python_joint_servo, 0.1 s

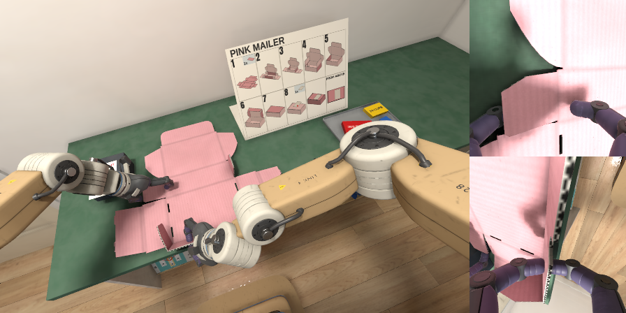R joints 64 7 -105 96 -33 -44 -34, 349 65 36, 36 48 -80, -91 -2 -42, 0, tips 0 -10 130, 0 4 131. L joints 70 10 -90 40 -53 2 -152, 534 128 17, 19 -33 -92, -1 -94 34, 50, tips 0 33 131, 0 -33 132. Torso joints 554. Base. Camera 179 -48 610, 55 -12 -83, -31 -95 -7
right.servo_j([1.117, 0.118, -1.829, 1.683, -0.569, -0.768, -0.597])
right.gripper.move(0.000)
right.move_thumb(0.000, -0.010, 0.130)
right.move_index(0.000, 0.004, 0.131)
left.servo_j([1.228, 0.171, -1.564, 0.696, -0.932, 0.034, -2.648])
left.gripper.move(0.050)
left.move_thumb(0.000, 0.033, 0.131)
left.move_index(0.000, -0.033, 0.132)
torso.move(0.554)
base.move(0.000, 0.000, 0.000)

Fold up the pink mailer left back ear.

right.servo_j([1.153, 0.123, -1.765, 1.753, -0.700, -0.789, -0.502])
right.move_thumb(0.000, -0.002, 0.126)
right.move_index(0.000, -0.010, 0.120)
left.servo_j([1.228, 0.171, -1.564, 0.696, -0.933, 0.034, -2.648])
left.gripper.move(0.049)
left.move_thumb(0.000, 0.034, 0.132)
left.move_index(0.000, -0.032, 0.132)
